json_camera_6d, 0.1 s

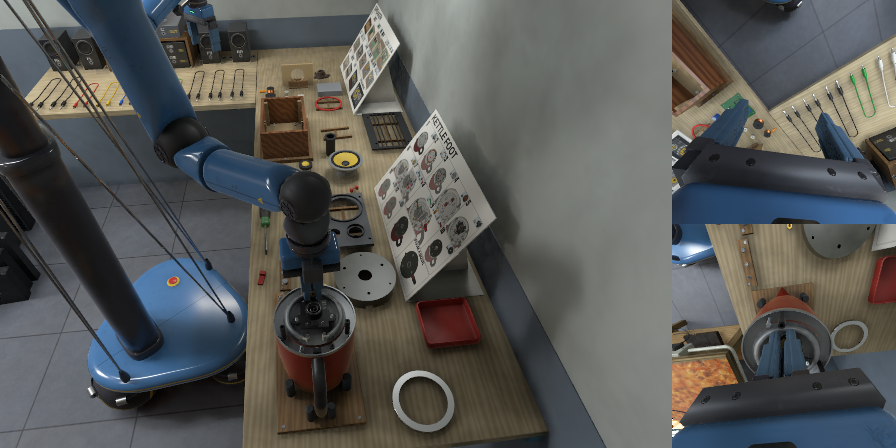R -43 120 764, 0 71 70, 98 -12 12, 9. L -439 -608 1422, 0 71 70, -80 -42 43, 94. Base. Camera 841, 0 -71 -70
{"right": {"position": [-0.043, 0.120, 0.764], "rotation": [-0.173, -0.691, 0.702, 0.985, -0.122, 0.122], "gripper": 0.009}, "left": {"position": [-0.439, -0.608, 1.422], "rotation": [-0.603, 0.562, -0.566, -0.798, -0.424, 0.428], "gripper": 0.094}, "base": [0.000, 0.000, 0.000]}

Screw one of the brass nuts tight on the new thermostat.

{"right": {"position": [-0.040, 0.120, 0.763], "rotation": [0.298, -0.670, 0.680, 0.954, 0.210, -0.212], "gripper": 0.000}, "left": {"position": [-0.439, -0.608, 1.422], "rotation": [-0.603, 0.562, -0.566, -0.798, -0.424, 0.429], "gripper": 0.094}, "base": [0.000, 0.000, 0.000]}
